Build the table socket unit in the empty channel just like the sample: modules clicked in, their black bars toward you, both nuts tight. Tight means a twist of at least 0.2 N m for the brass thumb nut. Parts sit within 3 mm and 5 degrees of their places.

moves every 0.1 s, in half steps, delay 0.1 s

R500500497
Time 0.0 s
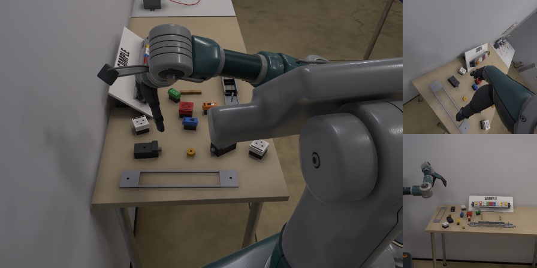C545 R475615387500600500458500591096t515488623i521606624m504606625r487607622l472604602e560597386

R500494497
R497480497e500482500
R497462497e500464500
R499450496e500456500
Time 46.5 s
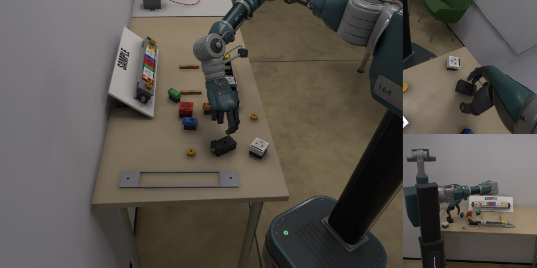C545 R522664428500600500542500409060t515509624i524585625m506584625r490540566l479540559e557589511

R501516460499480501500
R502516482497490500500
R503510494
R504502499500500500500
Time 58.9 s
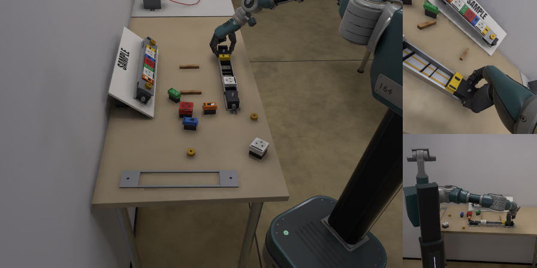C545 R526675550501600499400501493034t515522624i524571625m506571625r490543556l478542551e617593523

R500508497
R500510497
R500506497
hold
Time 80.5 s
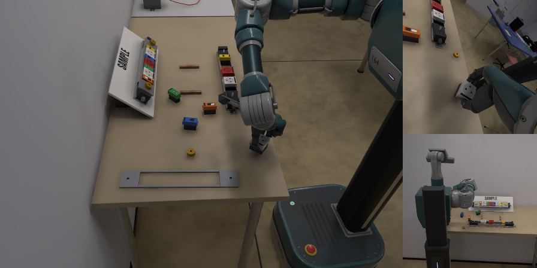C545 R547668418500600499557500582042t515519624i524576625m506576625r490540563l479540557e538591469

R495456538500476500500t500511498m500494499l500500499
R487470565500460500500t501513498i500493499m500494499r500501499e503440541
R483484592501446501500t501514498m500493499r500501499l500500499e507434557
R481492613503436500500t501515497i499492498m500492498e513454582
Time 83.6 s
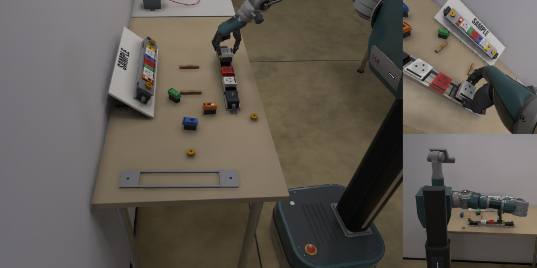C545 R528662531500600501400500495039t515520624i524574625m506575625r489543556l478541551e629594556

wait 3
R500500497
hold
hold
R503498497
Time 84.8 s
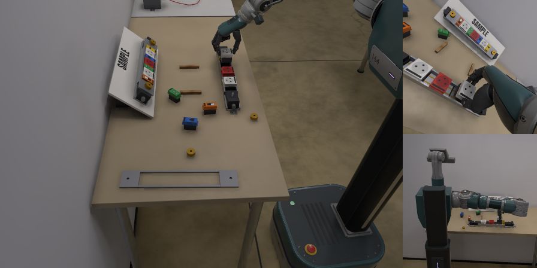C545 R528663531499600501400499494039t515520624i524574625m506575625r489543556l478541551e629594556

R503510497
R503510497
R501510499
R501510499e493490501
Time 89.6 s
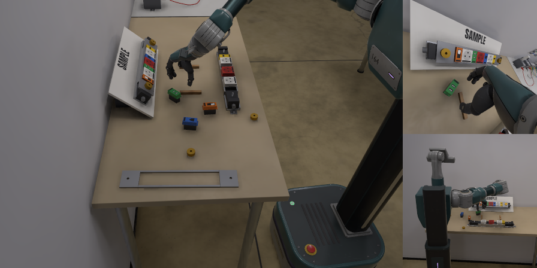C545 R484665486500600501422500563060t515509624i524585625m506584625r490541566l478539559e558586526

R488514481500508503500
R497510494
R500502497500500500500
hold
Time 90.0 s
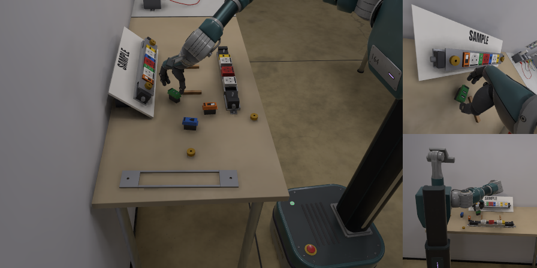C545 R479668481500600500427500569060t515509624i524585625m506584625r490541566l478539559e553588519

hold
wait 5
R503498500
hold
hold
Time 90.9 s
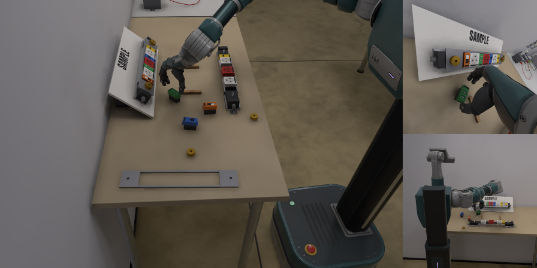C545 R479668481500600500427500569060t515509624i524585625m506584625r490541566l478539559e552588519

hold
R504512499
R506526500
R504528501
R503522500
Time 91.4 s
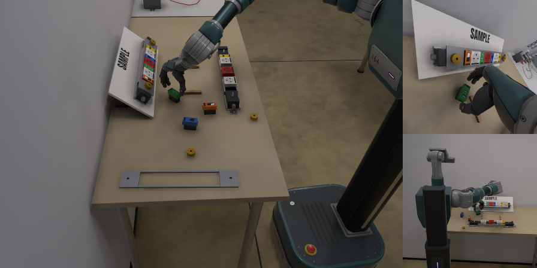C545 R480671481500600500427500569060t515509624i524585625m506584625r490541566l478539559e552590518

R503512497
hold
R501498499
hold
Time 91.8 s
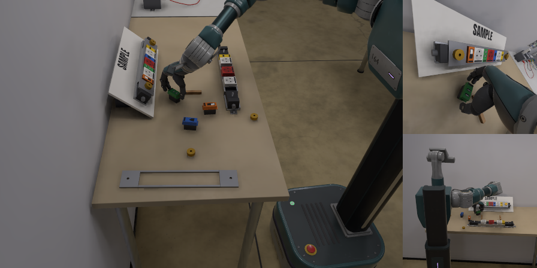C545 R480674481500600500427500569060t515509624i524585625m506584625r490541566l478539559e552591518

Rt500504500i500497500m500498500
Rt500509500i500492500m500492500
Rt500513500i500488500m500488500
Rt500511500i500488500m500488500
Rt500507499i499496499m500497499
Rt501521495i498492498m500493497r500500498l501501498
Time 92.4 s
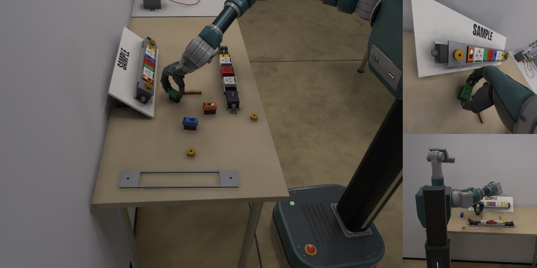C545 R479674481500600500427500569042t515518624i524575626m506575625r490541566l478539559e552591518

Rt503534489i498487496m499487495r500500497
Rt503534489i498484496m499484495l501501497
R501496499t504535489i498481496m499481494r500500497
R501480499r500500497l501500498
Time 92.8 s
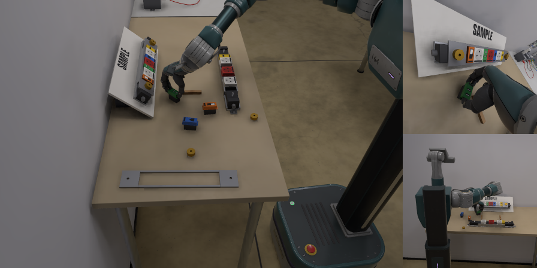C545 R480674481500600500427500569039t515521624i523575625m506575625r490541563l479540557e552591518

R503462500m500481494l500500498
R504448501499504501500t503535488r500500497l500500498
R507444502500508500500
R517448506500520500500t503534489i499482496m500482494r500501497l500501498
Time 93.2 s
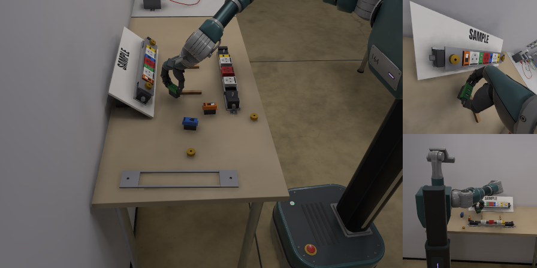C545 R480668482500600500428500569039t515521624i523575625m506575625r490541560l479540554e553588520

R528460512500534500500
R539474521500550500500t503532489i499483496m500483494r500501498l500501498
R548486524501564499500
R555496525501572499500t503531490i498484496r500501499l500501499
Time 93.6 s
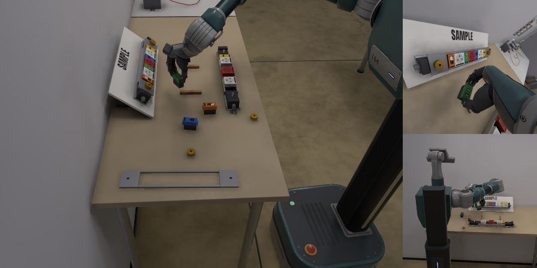C545 R485659484500600500447500585039t515520624i524574625m507575625r490542557l478541552e554585521

R557500525501576499500e496506496
R559502529501578499500r499501499e499508499
R559500529501578499500e500500503
R560498528500578497500
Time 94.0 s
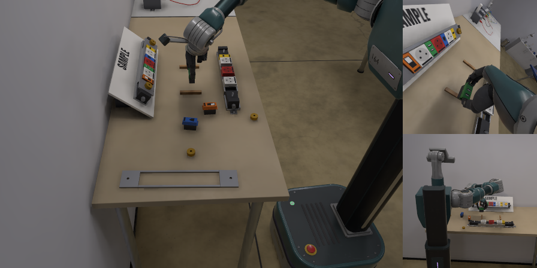C545 R497658490500600500499500600039t515521624i524574625m507575625r490542556l478542551e553586520

R559496527500578497500
R560502525501578499500
R560502525500578500500
R560502525499578499500
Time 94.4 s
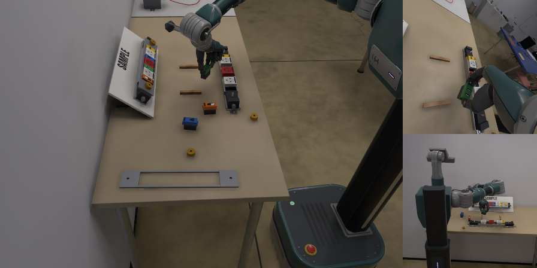C545 R509658496500600500554500584039t515521624i524574625m507575625r489543556l478542551e556588524

R559500527499576499500
R556502527500574497500
R555502525499570499500
R545504521500560500500
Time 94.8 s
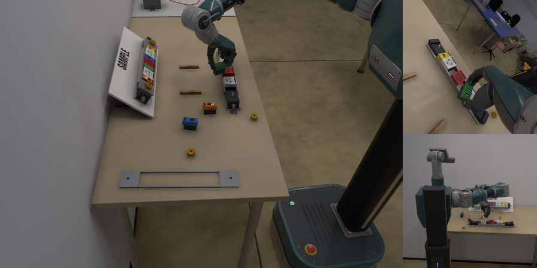C545 R522658502501600500590500543039t515521624i523574625m507575625r489543556l478542551e563590532

R535504516500546500500
R524508508499530499500
R514512503500516500500
R506508500500506500500e492460497
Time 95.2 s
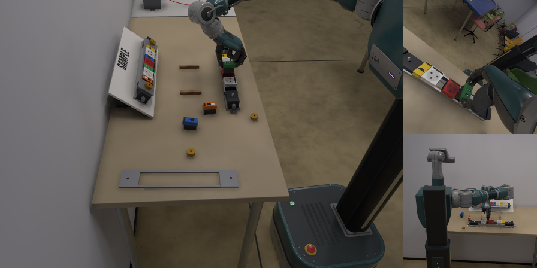C545 R529660506501600499600500508039t515521624i523574625m507575625r489543556l478542551e571591539

hold
hold
Re497496500
R503500500
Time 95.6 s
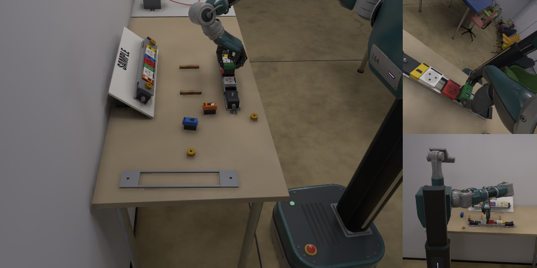C545 R530661506501600499600499506039t515521624i523574625m507575625r489543556l478542551e570586538

hold
Rt504531490m499483494
hold
hold
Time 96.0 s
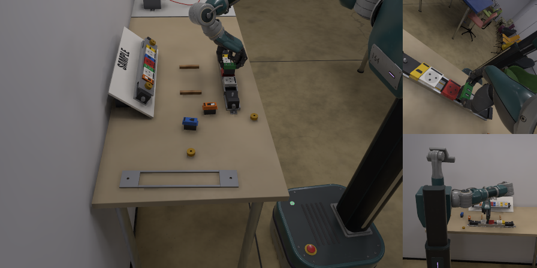C545 R530661506501600499600499506039t515521624i523574625m507575625r489543556l478542551e570585538

R503500497
R501502496500502500500
R501506496
R503508497500502500500
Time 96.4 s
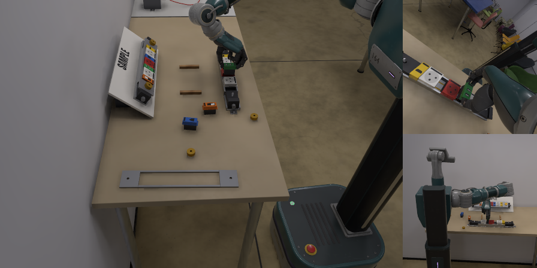C545 R530662506501600499600499505039t515520624i523574625m506575625r489543556l478542551e570586538

R503510500
R503510500
R501510499
R501510499
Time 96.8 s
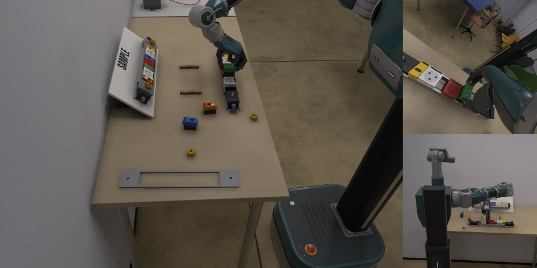C545 R530664506501600499600499504039t515520624i523574625m506575625r489543556l478542551e569587537

R501510499
R501510499
R503510500
R504510499
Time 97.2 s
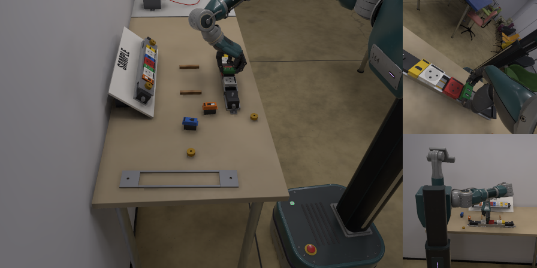C545 R530666506501600499600499504039t515520624i523574625m506575625r489543556l478542551e569587537

R504510499
R501508499
R500506497
R501504496
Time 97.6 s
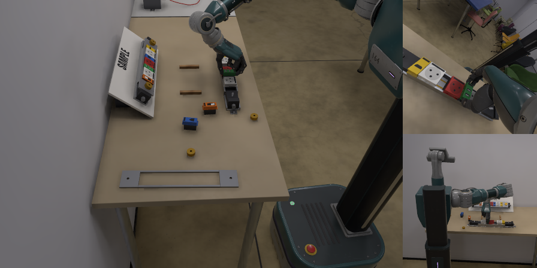C545 R530669506501600499600499504039t515520624i523574625m506575625r489543556l478542551e568588537

R504504496
R504504496
hold
R501504499
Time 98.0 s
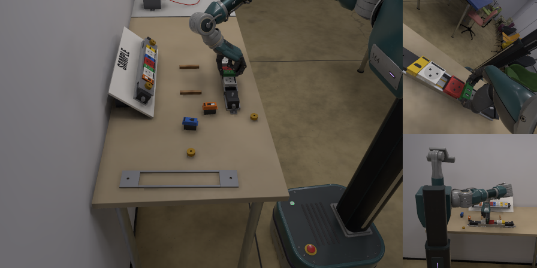C545 R530669505501600499600499504039t515520624i523574625m506575625r489543556l478542551e568588536

R503506500
R503508500
R503512500t503532490i500484497m499483494
R503512500
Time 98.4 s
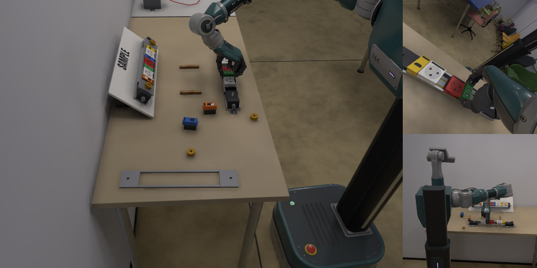C545 R530670505501600499600499504039t515520624i523574625m506575625r489543556l478542551e568589536

R503514500
R501516499
R501520499
R501518499
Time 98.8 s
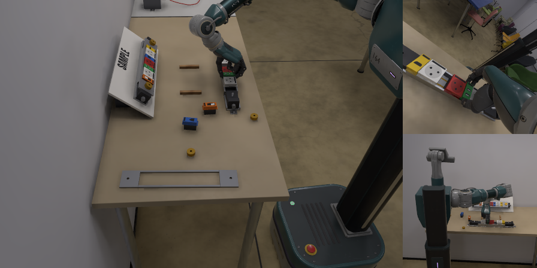C545 R530672505501600499600499504039t515520624i525574625m506575625r489543556l478542551e568590536

hold
R503512500t504531491i498485497
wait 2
R501510499t502521495i499490498m499489497
Rt501505500i500498500m500497500
R501508499t500499500i500501500m500501500
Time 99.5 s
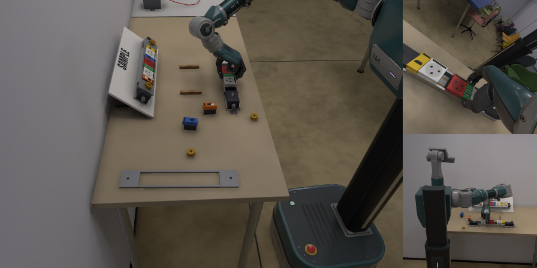C545 R530673505501600499600499504040t515520624i524575625m506575625r489543556l478542551e567590535

Rt500499500i500501500m500501500
R503506500t500498500i500502500m500502500
R503500500t500498500i500502500m500503500
R501492499t500492500i500507500m500508501r500499502l500499501
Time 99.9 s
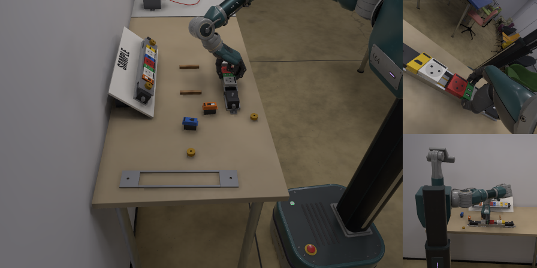C545 R530673505501600499600499504044t514518624i524577625m506577624r489543556l478542551e567590535

R500480494t501488500i500511500m500510501r501497503l500500503
R495468483t501492500i500507500m500506501r500498506l500499503
R489462469500498500500t500497500i500502500m500501500r500499504l501498506
R480468444t500501500i500498500m500498500r500500503e465486470
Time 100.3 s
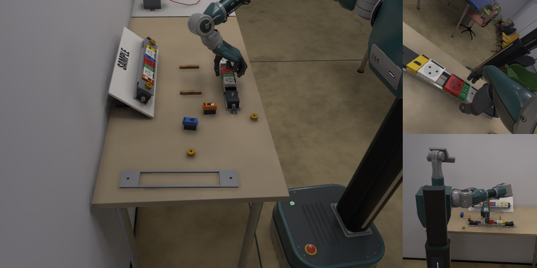C545 R529668503501600499600499504063t515508624i524586625m506586626r490540560l478541554e567589536

R468480423501496501500r500500502l500500503
R459490406501496501500r500500502l500500502
R458496393500496500500r500500502
R460500395500496500500r500500502
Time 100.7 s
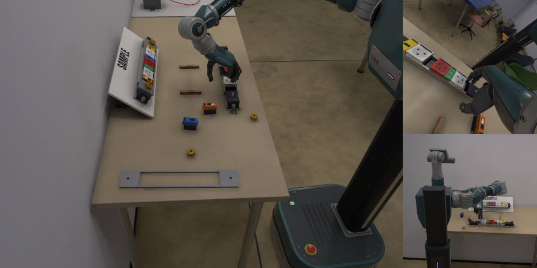C545 R521665486501600499600499507060t515509624i524584625m506584625r490540563l478540559e558587526

R462502403501496501500r500500502
R469504422
R477506439499498501500
R487510463499498501500
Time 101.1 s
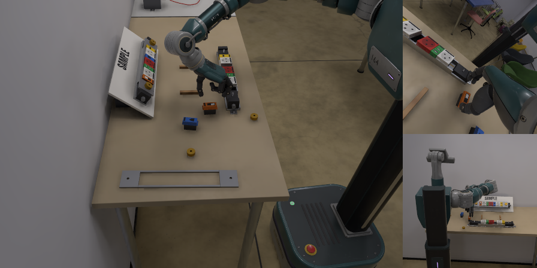C545 R513666467501600500600499509060t515509624i524584625m506584625r490540566l478539559e547590509

R496514482
R500510494
hold
hold
